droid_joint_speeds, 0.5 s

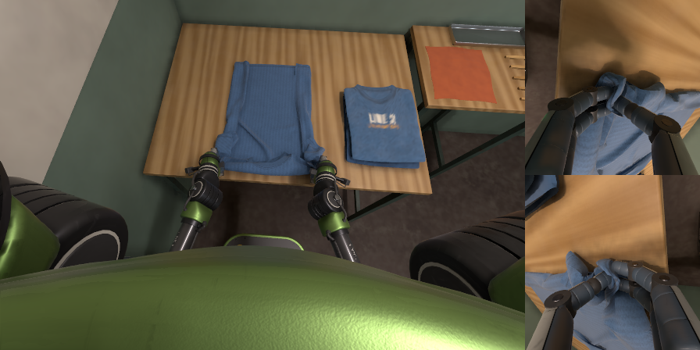R joints -20 -30 115 -59 -31 -109, 422 -173 26, 50 0 -86, -85 19 -49, 0, tips 0 -7 142, 12 7 144, -12 8 144. L joints -14 -31 115 -53 -25 -117, 425 191 28, 50 0 -86, 85 18 50, 0, tips 0 8 142, 12 -7 144, -12 -6 144. Torso joints 655. Base. Camera 85 4 834, 35 3 -94, 7 -100 0

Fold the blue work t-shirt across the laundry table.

[0.13, 0.14, -0.07, 0.32, 0.09, -0.41, 1.00, 0.000, 0.000, 0.000, 0.000, 0.000, 0.000, 0.000, 0.000, 0.000, 0.11, 0.14, -0.07, 0.40, 0.06, -0.48, 1.00, 0.000, 0.000, 0.000, 0.000, 0.000, 0.000, 0.000, 0.000, 0.000, 0.000, 0.000, 0.000, 0.000]
